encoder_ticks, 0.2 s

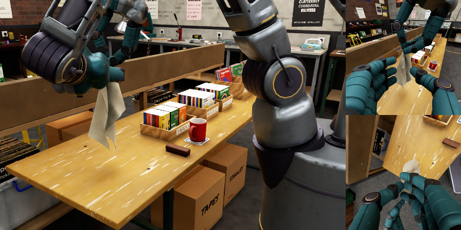R joints -84 59 -33 63 24 63 164, 377 619 427, 12 32 -94, -32 -88 -34, 0, tips 0 -12 231, 37 1 232, 0 12 237, -37 1 232. L joints 92 6 -12 120 65 92 -61, 254 662 389, 94 -18 -30, -19 -98 0, 43, tips 0 36 232, 37 -34 235, 0 -34 235, -37 -35 234. Torso joints 42. Camera -665 612 580, 92 -19 -33, -20 -98 1
1092,2717,1678,2761,2316,2764,3916,0,0,-12,231,37,1,232,0,12,237,-37,1,232,3090,2117,1917,3410,2786,3092,1357,43,0,36,232,37,-34,235,0,-34,235,-37,-35,234,42

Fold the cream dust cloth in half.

1091,2715,1678,2763,2316,2763,3916,0,0,-2,226,37,1,231,0,-2,231,-37,0,232,3071,2114,1928,3421,2796,3064,1359,44,0,37,232,37,-35,235,0,-35,235,-37,-35,235,42
